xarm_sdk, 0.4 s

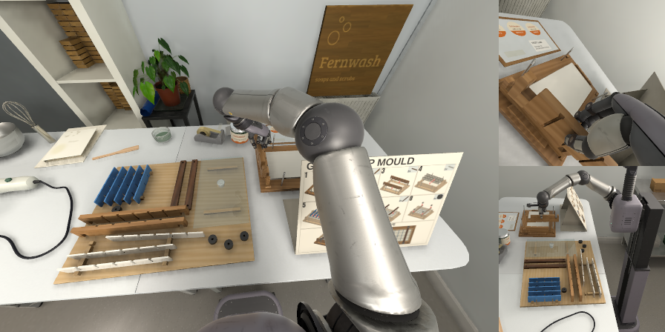R 567 -89 169, 0 1 -100, 0 -100 -1, 9, tips 13 28 105, 21 49 106, 5 50 105, -9 35 48. Base. Head -6 49. Camera 129 -14 564, 66 -6 -75, -10 -100 0
arm.set_servo_cartesian([567.2, -88.6, 168.5, -179.7, 0.0, 0.1])
arm.set_gripper_position(93)
arm.move_thumb(12.8, 27.8, 104.5)
arm.move_index(20.5, 48.7, 105.9)
arm.move_middle(5.2, 49.8, 104.7)
arm.move_ring(-8.6, 35.5, 47.7)
base.move(0.0, 0.0, 0.0)
head.move(-5.7, 48.7)

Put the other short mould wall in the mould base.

arm.set_servo_cartesian([566.2, -82.5, 169.8, -180.0, -0.1, 0.1])
arm.set_gripper_position(0)
arm.move_thumb(15.6, 46.8, 97.5)
arm.move_index(18.2, 38.9, 102.3)
arm.move_middle(5.2, 42.0, 101.3)
base.move(5.6, -22.4, 0.0)
